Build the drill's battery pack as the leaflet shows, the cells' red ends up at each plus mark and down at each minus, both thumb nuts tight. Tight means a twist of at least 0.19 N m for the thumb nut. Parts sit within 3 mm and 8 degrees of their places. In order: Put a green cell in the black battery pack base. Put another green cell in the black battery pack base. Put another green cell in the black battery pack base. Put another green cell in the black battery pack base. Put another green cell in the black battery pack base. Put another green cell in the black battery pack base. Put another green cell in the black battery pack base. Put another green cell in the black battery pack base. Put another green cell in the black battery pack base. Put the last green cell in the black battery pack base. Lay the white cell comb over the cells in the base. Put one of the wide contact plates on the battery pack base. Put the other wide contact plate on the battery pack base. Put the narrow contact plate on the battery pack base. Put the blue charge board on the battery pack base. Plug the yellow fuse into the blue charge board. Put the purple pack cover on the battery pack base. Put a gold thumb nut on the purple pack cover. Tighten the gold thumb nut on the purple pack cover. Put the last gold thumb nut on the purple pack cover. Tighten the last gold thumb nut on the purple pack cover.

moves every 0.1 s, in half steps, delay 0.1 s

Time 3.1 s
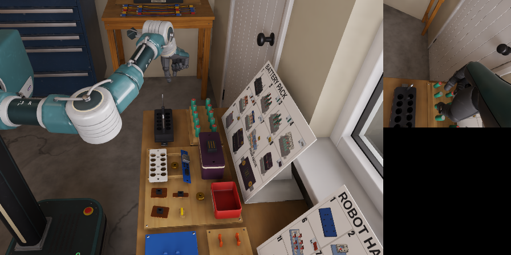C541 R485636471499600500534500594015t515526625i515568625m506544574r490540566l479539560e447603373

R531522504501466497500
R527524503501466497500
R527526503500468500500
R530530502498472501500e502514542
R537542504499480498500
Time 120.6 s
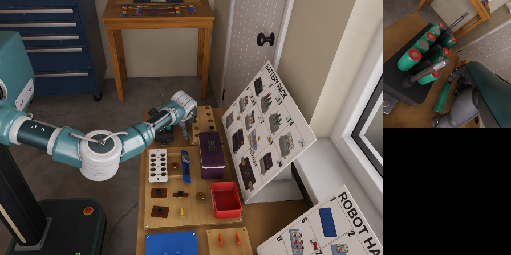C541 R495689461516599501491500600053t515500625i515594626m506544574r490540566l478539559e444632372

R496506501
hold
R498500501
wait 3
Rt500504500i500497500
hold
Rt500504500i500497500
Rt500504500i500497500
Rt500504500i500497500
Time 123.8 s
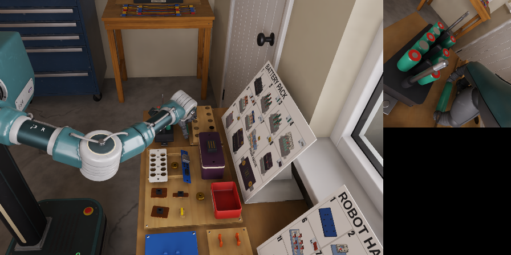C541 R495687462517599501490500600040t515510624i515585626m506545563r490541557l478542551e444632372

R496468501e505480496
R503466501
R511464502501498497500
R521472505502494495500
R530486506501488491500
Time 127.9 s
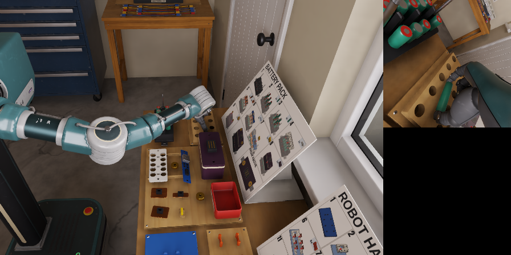C541 R511683463530595508473500596040t515510624i515586626m506545563r490542556l478542551e446631383

Rt500499500i500501500r500499500
Rr500499500
Rt500498500i500502500
Rt500498500i500502500
Rt500495500i500505500m500500501r500500501
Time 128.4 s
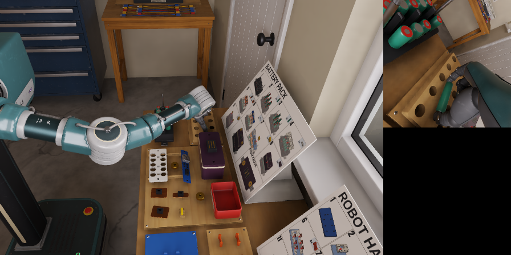C541 R511683463530595508473500596044t515508625i515588625m506545563r490542556l478542551e446631383

Rt500494500i500505500m500499505r500499504l500500503
Ri500505500m500500506r500499503l500499504
Ri500501500m500500506r500499506
Rm500500506l501497504
Rm500499505r500499504
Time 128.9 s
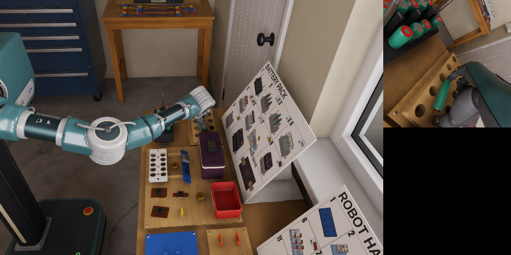C541 R511683463530595508473500596052t515502625i515593626m506544570r490540562l478540556e446631383

Rm500499504r500500502l501499503
Rr500500502
Rr500500502l500500502
R498496501r500500502
R498492501l500500501
R498488501
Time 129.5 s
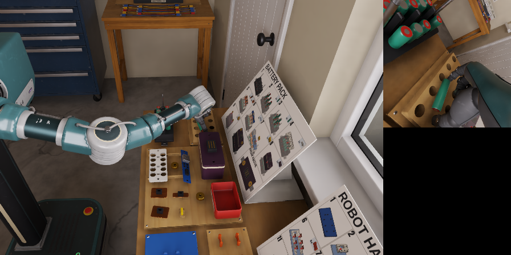C541 R511682463530595508473500596051t515502625i515592626m506543574r490540566l479539559e446631383

R499484503
R499482503
R496480501
R496480501
R498482501
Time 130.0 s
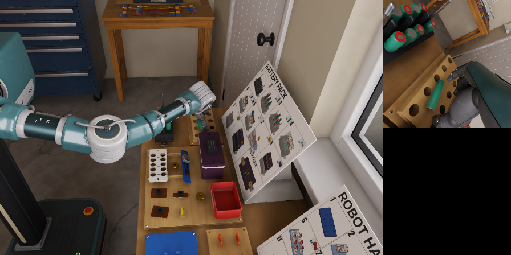C541 R511677464530595508473500596051t515502625i515592626m506543574r490540566l479539560e446629383

R498488501
hold
hold
R497498503500504500500t500501500i500499500
R495496504499510498500t500506500i500493500
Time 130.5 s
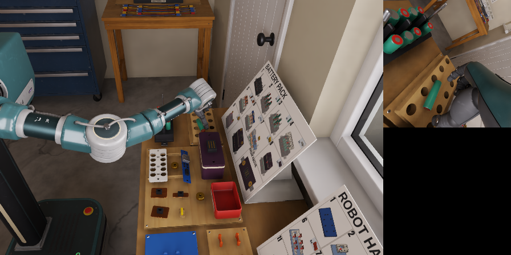C541 R511676464530595508474500597051t515502625i515592626m506543574r490540566l479539560e447628382

R495494504499518496500t500511500i500489500
R495492504499524496500t500511500i500489500
R494490506501528496500t500510500i500489500
R495488508500532494500t500510500i500488500
R495488508498534494500t500509500i500489500e504474488
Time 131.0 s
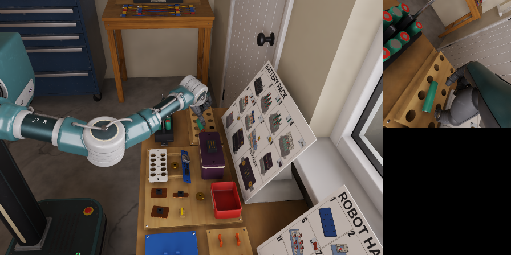C541 R511674464534594500497501600029t515516625i515576626m506543574r490540566l479539560e447626377

R493488509498534494500t500508500i500494500
R494490506500536494500t500501499i500496499
R494490506500536494500t501505498i501492498m500500498r500501498l500500498
R495492508500534494500t501499500i500499500m499500500r500501500l501500500
R493492511500534494500t501504500i500497500r500500499
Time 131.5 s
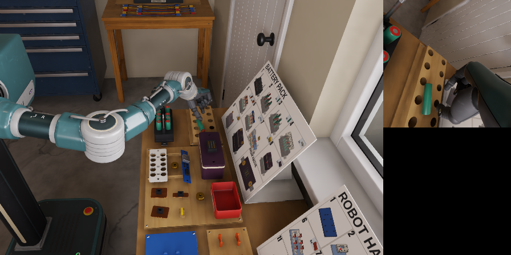C541 R510671466537592487529501596015t515524623i516565624m506543573r490541565l479539559e448619377

R495494508498536494500t500507499i500495499m500500497r500500497l500501498
R495494508497536492500t499500500i499502500m500500501r500500501l500500501
R495496510495534493500t499499501l500500501
R496498508493534492500m500500502r500500502
R495500510490534491500m500501501
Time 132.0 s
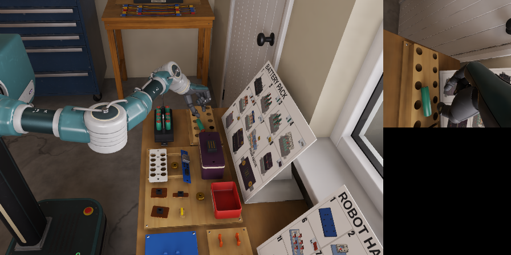C541 R509670467536589472559501581016t515525624i515568625m506543574r490541566l479539560e448618384

R495500510488532491500
R495502510488532491500e498492558
R496504508488532491500
R497504510488532491500e491512563
R497506510488534491500e485528565
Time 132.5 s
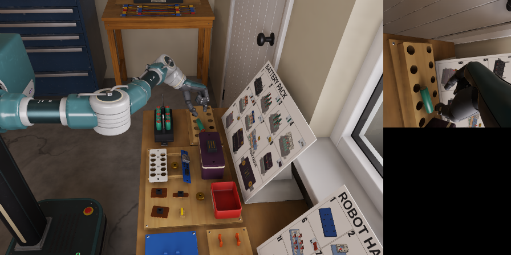C541 R508671469531582453581503559017t515525625i515569625m506544574r490541566l479539560e447618399

R496508508490534491500
R496508508488532491500e479522567
R496508508488528491500
R495512508488524491500e474524563
R496524506489518493500
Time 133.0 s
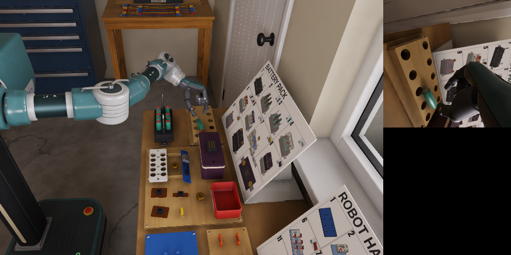C541 R508673470522575437594501533017t515525625i515569625m506544574r490541566l479539560e442624416

R495536504492510495500
R498528501494504496500
R498516501496502499500
hold
R498502501
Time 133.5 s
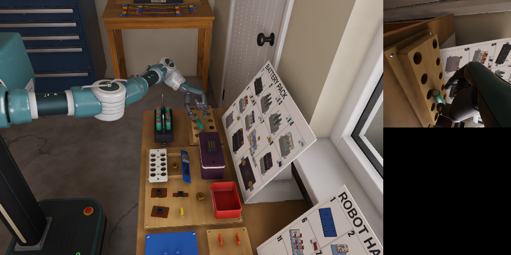C541 R507679471519571432596501528017t515525625i515569625m506544574r490541566l479539560e438628423

hold
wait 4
R497498497
hold
R499498496
hold
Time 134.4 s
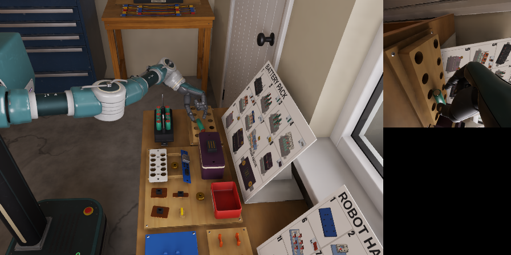C541 R507679471519571432596501528017t515525625i515569625m506544574r490541566l479539560e438628422

hold
hold
R497502499
R497504499
R497506499
R497508499
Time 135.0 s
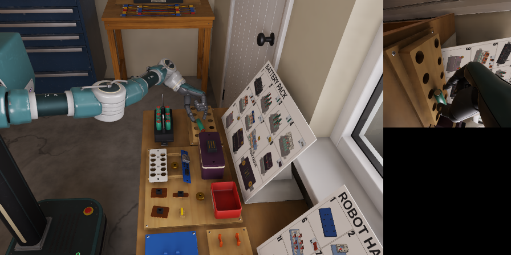C541 R507680470519571432596501528017t515525625i515569625m506544574r490541566l479539560e438628422

R497508499
R499506498
R500506500
R498506501
R497504499
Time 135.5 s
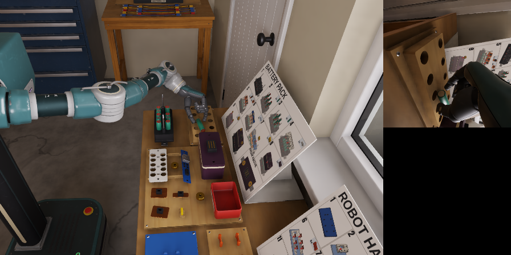C541 R507682470519571432596501528017t515525625i515569625m506544574r490541566l479539560e438630423

R497504499
hold
R497502499
hold
R499500498
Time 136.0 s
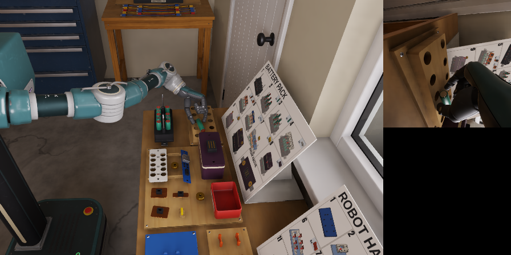C541 R507683470519571432596501528017t515525625i515569625m506544574r490541566l479539560e438630423

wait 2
Rt500505499i500498500
Rt500507499i500496500
hold
Rt500504500i500496500
Ri500496500
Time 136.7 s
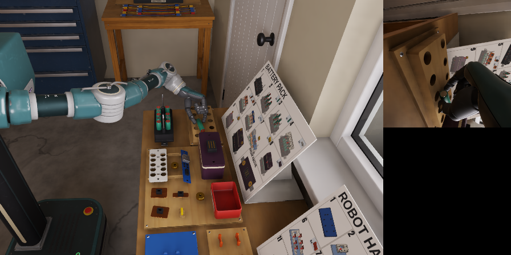C541 R508683470519571432596501528009t515531624i515566625m506544574r490541566l479539560e437630423

Rt500502500i500496500
Rt500503500i500495500
Rt500504500i500495500
Rt501500500i500498499
Rt501504499i501494498m500500499r500500499l500500499
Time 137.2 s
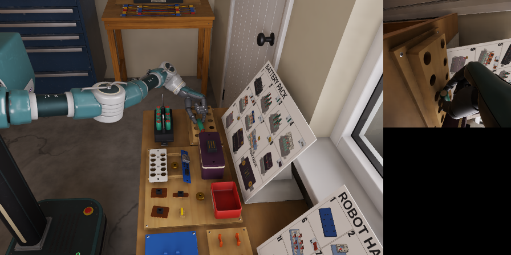C541 R508683470519571432596501528006t515533625i515563626m506544574r490541566l479539560e437630423

Rt501507497i501492497m500500497r500500497l500500497
Rt500504499i500497499
Rt500504499i500497499m500500497r500500497
Rm500500497r500500497l500501498
R497496499504500501500m500500497r500501498
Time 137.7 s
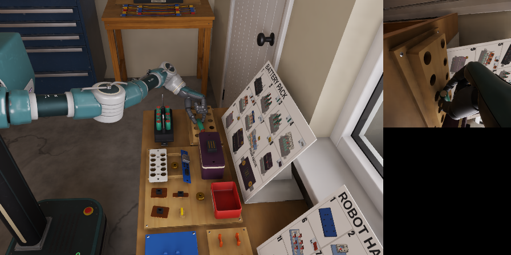C541 R507683470519571432596501528006t515532624i515562625m506544571r490540562l479539557e437630423

R499492498509500501500
R501490496513500502500
R498488494517500505500
R498484494521500505500
R500480494525500506500
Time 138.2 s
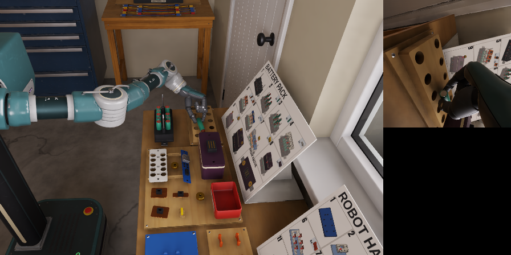C541 R508681470517580442596500528006t515532624i515562625m506544569r490541561l479540555e441629415

R501480491528500507500
R500480489531500508500
R500482489532500507500
R500482487532500507500
R500484487531500508500
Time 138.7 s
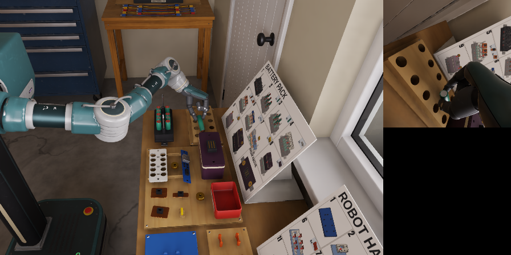C541 R508677468512594468596498528006t515532624i515562625m506544569r490541561l479540555e445630400

R500484487531500508500
R502484489530502506500
R502484487530502506500
R501488485532500507500
R503490484532500507500
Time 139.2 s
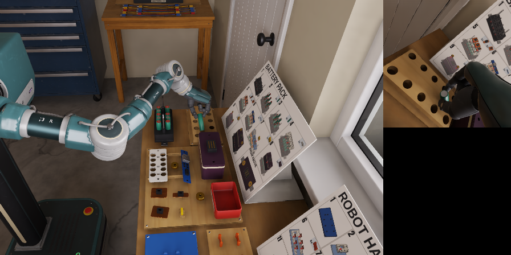C541 R508673466506600493596496527006t515532624i515562625m506544569r490541561l479540555e445633389

R505490483531500508500
R503490484531500508500
R502492482531500508500
R502494482531500508500e487518458
R502494482532500506500
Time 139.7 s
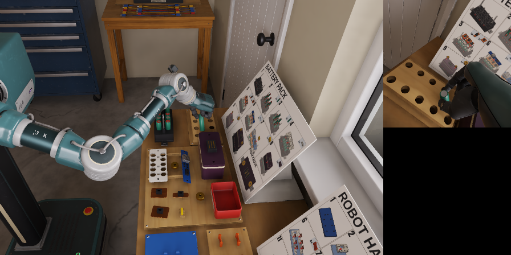C541 R509671461497597526597496526006t515532624i515562625m506544569r490541561l479540555e442640373

R502494482532500506500
R502500482531500508500
R502500482531500508500
R502500482530500506500
R501500485527500505500
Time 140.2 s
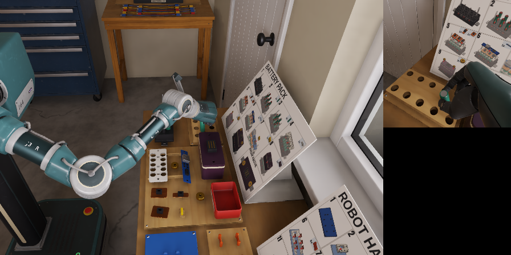C541 R510670457492585553597494524006t515532624i515562625m506544569r490541561l479540555e437647364

R501500485525500506500
R500500487524500506500
R500500489518500504500
R500502494514500503500
R501502496510500503500
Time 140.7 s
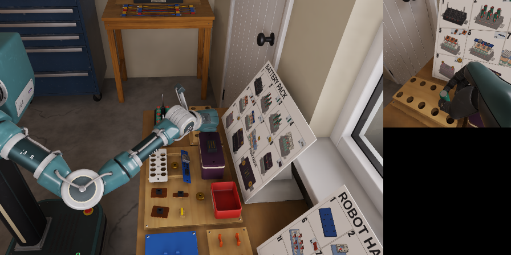C541 R511670454488572568597494523006t515532624i515562625m506544569r490541561l479540555e433652360

R499502496507500502500
hold
hold
hold
hold
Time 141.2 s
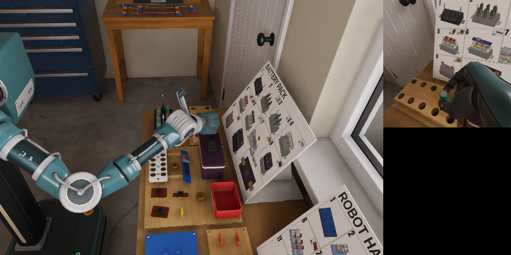C541 R511670453488570570597494523006t515532624i515562625m506544569r490541561l479540555e432653360

Rt501505499m500500499l500500499
R497498503
R498498505
hold
hold
